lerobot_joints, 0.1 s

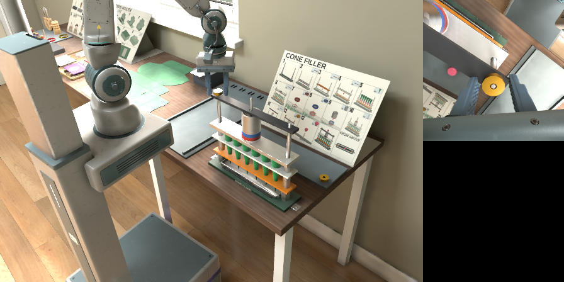R joints 19 4 -24 135 2 42 102, 298 -218 287, -1 0 -100, -55 83 0, 41. Torso joints 539. Base. Camera -470 -913 832, 59 57 -58, 66 -75 -7
{"j1.pos": 19.1, "j2.pos": 4.0, "j3.pos": -24.0, "j4.pos": 134.6, "j5.pos": 2.0, "j6.pos": 42.0, "j7.pos": 101.8, "grip.pos": 37, "t1.pos": 539.0, "forward.pos": 0.0, "left.pos": 0.0, "turn_left.pos": 0.0}

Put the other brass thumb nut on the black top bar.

{"j1.pos": 18.9, "j2.pos": 2.8, "j3.pos": -24.0, "j4.pos": 133.9, "j5.pos": 1.3, "j6.pos": 43.7, "j7.pos": 102.6, "grip.pos": 37, "t1.pos": 539.0, "forward.pos": 0.0, "left.pos": -0.1, "turn_left.pos": 0.0}
